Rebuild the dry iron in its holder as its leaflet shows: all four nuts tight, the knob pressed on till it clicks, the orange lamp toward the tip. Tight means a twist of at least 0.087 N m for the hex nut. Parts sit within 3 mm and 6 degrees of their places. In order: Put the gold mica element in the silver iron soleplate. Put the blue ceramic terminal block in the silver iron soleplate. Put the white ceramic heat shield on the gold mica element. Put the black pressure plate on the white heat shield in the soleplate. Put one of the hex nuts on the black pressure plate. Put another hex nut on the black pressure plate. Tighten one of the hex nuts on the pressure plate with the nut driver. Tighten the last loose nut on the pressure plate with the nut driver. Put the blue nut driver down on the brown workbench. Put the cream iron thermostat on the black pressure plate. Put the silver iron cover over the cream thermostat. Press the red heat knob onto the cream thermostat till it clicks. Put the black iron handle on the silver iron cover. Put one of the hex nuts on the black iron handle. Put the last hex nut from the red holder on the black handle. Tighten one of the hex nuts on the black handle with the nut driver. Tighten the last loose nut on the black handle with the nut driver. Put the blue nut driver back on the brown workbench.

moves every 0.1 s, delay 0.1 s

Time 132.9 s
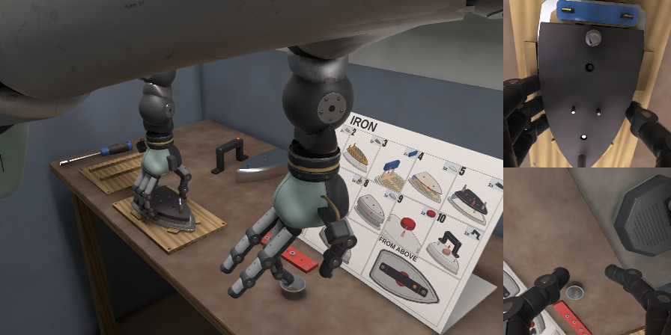C525 R514590361500600500403500475036t500472645i523602630m500526646r477602629e521491293 L445626471499600502575500566079t500548645i523449646m500451646r477456646e389519500

L499501499
hold
hold
L499500499t500483499i500510501m500510500r500510500
Lt500499500i500500501m500500501r500500501
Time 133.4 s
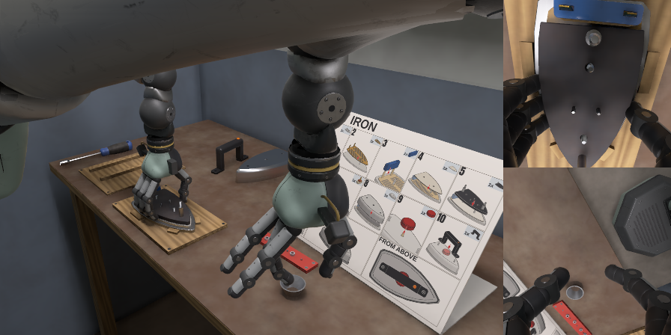C525 R514590361500600500403500475036t500472645i523602630m500526646r477602629e521491293 L445628471499600501575500566079t500548645i523449646m500451646r477456646e390520500

Lt500501500i500499500m500499500r500499500
hold
L499500500t500502500i500499500m500499500r500497500
Lt500503500i500497500m500497500r500494500
Lt500507500i500494500m500494500r500491500
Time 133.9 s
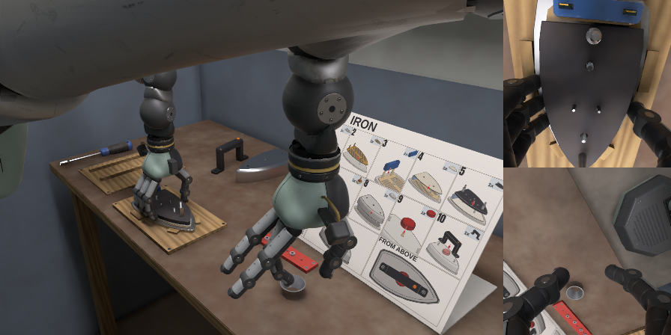C525 R514590361500600500403500475036t500472645i523602630m500526646r477602629e521491293 L445628471499600502575500566084t500551645i523447647m500449647r477453647e390520500

Lt500508500i500493500m500493500r500491500
Lt500506500i500496500m500496500r500494500
Li500499500
Li500501500
Li500502500
L499494500
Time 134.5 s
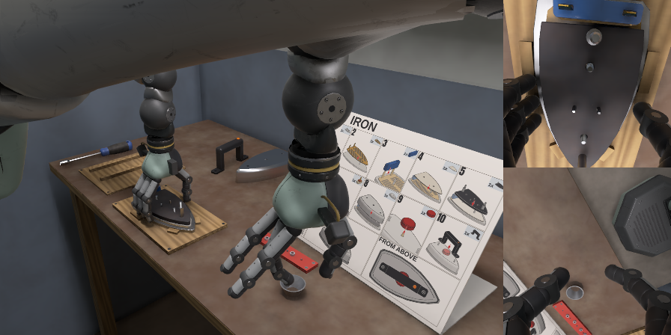C525 R514590361500600500403500475036t500472645i523602630m500526646r477602629e521491293 L445628471499600502575500566097t500558645i523441647m500443647r477443647e390520500

L499483500
L499471499499500499500
L499463499e494478503
L499464500
L499471500
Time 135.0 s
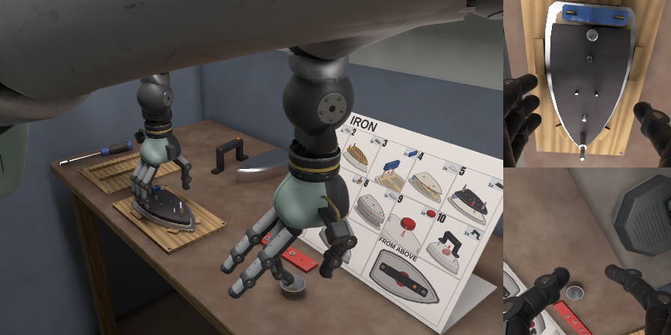C525 R514590361500600500403500475036t500472645i523602630m500526646r477602629e521491293 L445617471500600501575500566098t500558645i523443647m500443647r477443647e387513501

L499483500499500500500
hold
hold
hold
L499499499
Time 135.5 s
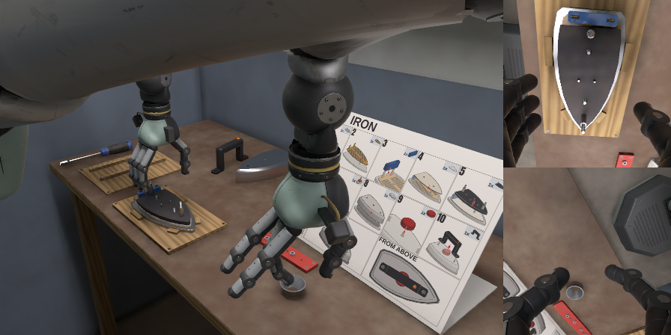C525 R514590361500600500403500475036t500472645i523602630m500526646r477602629e521491293 L445609471500600500575500566098t500558645i523443647m500443647r477443647e385509501

hold
Lt500503501i500493499m500498501r500492499
Lt500509501i500483497m500492501r500482497
Lt500511501i500469492m500487500r500469492
Lt500514499i500464485m500487499r500464485
Lt500510499i500472485m500491499r500472485
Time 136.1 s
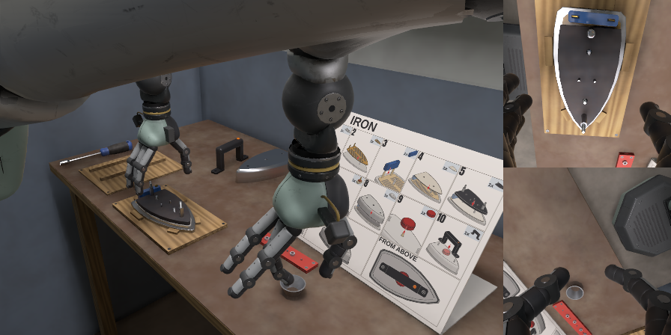C525 R514590361500600500403500475036t500472645i523602630m500526646r477602629e521491293 L445609471500600500575500566117t500567646i523419643m500432647r477419642e385509501

hold
Li500493495
hold
L500499499t500498500m500502500r500499499
L509499496t500494500m500506500
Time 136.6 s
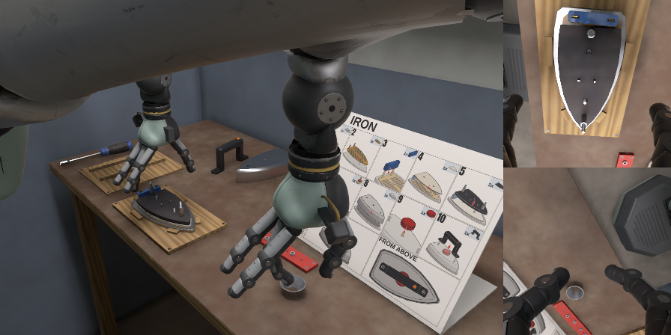C525 R514590361500600500403500475036t500472645i523602630m500526646r477602629e521491293 L445609471500600500575500566126t500576645i523398629m500426646r477398630e385509501

L520500492t500491500m500509500
L532500487t500489500m500510500
L541499484t500490500m500510500e545494485
L546498483t500491500m500510500e548488481
L548497481t500494500m500511500e547493478
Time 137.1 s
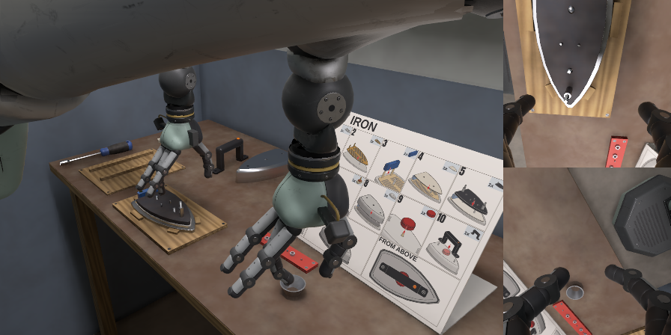C525 R515590361500600500403500475036t500472645i523602630m500526646r477602629e521491293 L461609465499600500575501566105t500562645i523399631m500440647r477398629e400508497

L547498480t500494500m500511500e545501475
Re501496504 L547499479t500494500m500512500e542503471
L547500479t500493499m500512495
L545501481t500492499m500512490
L540510483t500492500m500511487
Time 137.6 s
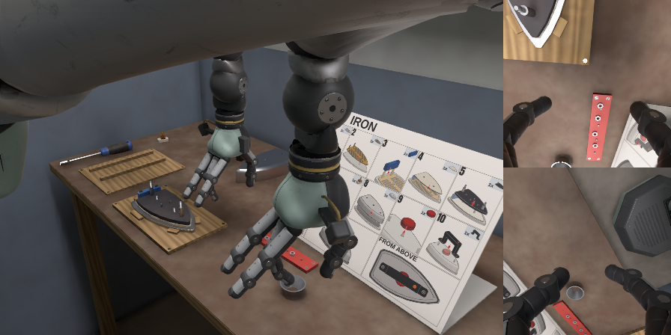C525 R515590361500600500403500475036t500472645i523602630m500526646r477602629e521490294 L488609454499600500575501566078t500553645i523399631m500458644r477398629e424507482

L532519487t500492497m500510488
L518522493t500491494m500509493
L505520497t500491491m500510497
L499511500t500490488m500510499
Lt500490489m500506500
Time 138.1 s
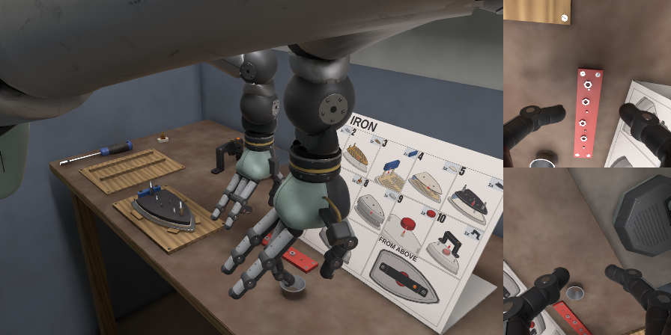C525 R515590361500600500403500475036t500472645i523602630m500526646r477602629e521490294 L500619448499600500575501566049t500540639i523399631m500474631r477398629e436515469

Lt500490492m500505500
L499499500500500499500t500492496m500503500
Lt500493499
Lt500494501
L498499500t500494501
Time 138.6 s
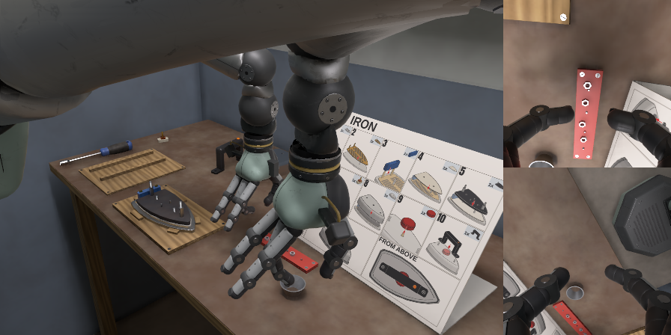C525 R515590361500600500403500475036t500472645i523602630m500526646r477602629e521490294 L500619448500600500575500566029t500527628i523399631m500481631r477398629e436515469

hold
Lt500501500m500501500
Lt500498498i500500499m500506497r500502502
Lt500499500i500498498m500500499r500499500
Lt500499500i500498498m500501500
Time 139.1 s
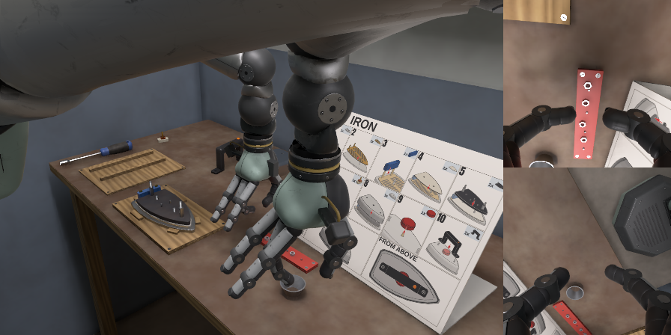C525 R515590361500600500403500475036t500472645i523602630m500526646r477602629e521490294 L500619448500600500575500566022t500523629i523400632m500483629r477398630e436515470

Lt500498500i500497498m500497501
Lt500498500i500496496m500498501
Li500497497
L498499501
hold
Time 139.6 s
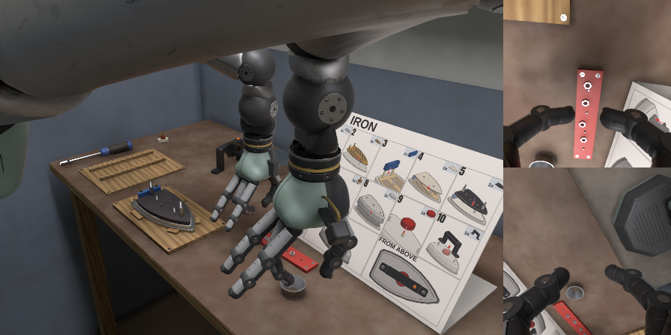C525 R515590361500600500403500475036t500472645i523602630m500526646r477602629e521490294 L500619449500600500575500566022t500521629i523397629m500481630r477399630e436515470

hold
hold
L498502500500496500500
L498504500500492500500
L498507500500488500500
L498509500500485500500
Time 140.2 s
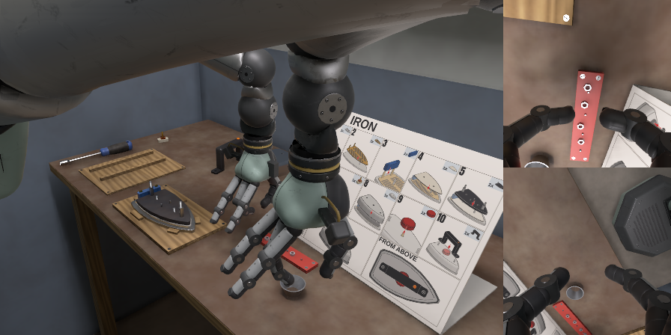C525 R515590361500600500403500475036t500472645i523602630m500526646r477602629e521490294 L500620449500600500571500570022t500521629i523397629m500481630r477399630e436516470

L498511500500483500500
L499510500500482500500
L498510499500483500500
L498509500500484499500
L497510500500488499500
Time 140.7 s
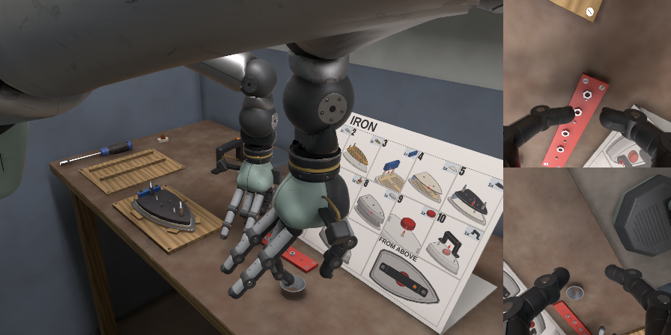C525 R515590361500600500403500475036t500472645i523602630m500526646r477602629e521490294 L500625449500600500546500589022t500521629i523397629m500481630r477399630e436523469

L498511500500492500500
L498514500
L499514501
L499511500
L499508500
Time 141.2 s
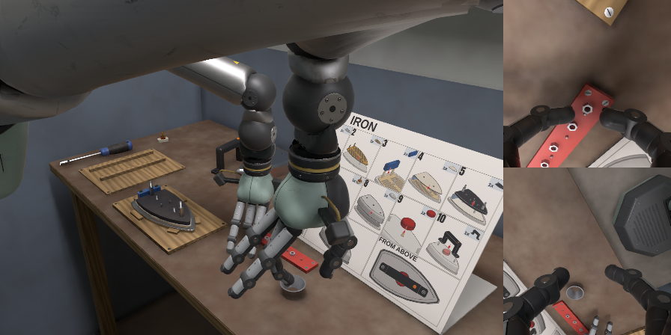C525 R515590361500600500403500475036t500472645i523602630m500526646r477602629e521490294 L500633449500600500534500594022t500521629i523397629m500481630r477399630e436528467

hold
L498500500
Lt500499500m500501500
Lt500495500m500505500
hold
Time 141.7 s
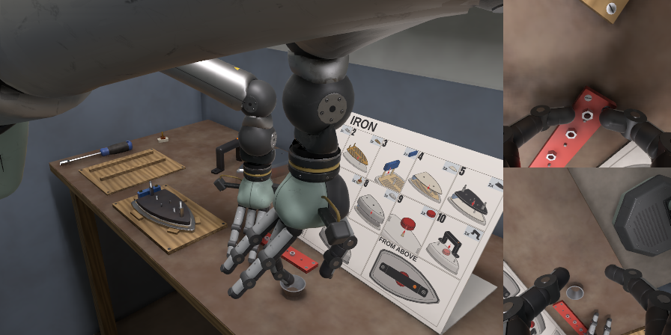C525 R514590361500600500403500475036t500472645i523602630m500526646r477602629e521490294 L500635449500600500535500594021t500520629i523397629m500482630r477399630e436529467

Lm500505500
Lt500497500m500505500
Lt500497500m500505500
Lt500497500m500505500
Lt500496500m500505500
